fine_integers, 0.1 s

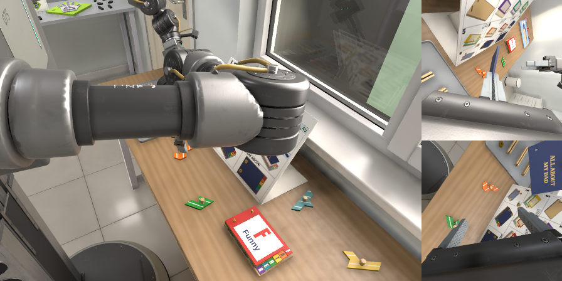R 419 42 205, 19 44 -88, 44 76 47, 110. L 488 299 222, 10 -77 -63, -47 -60 65, 3. Base. Camera 271 -577 730, 25 70 -67, 94 -33 0
41947,4195,20536,7440,28827,7477,11000,48827,29938,22248,22285,-5039,3678,277,0,0,0

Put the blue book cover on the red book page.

39480,9522,21453,4894,28940,8814,11000,46355,23778,21509,21635,-1751,3550,17,-2,3,2
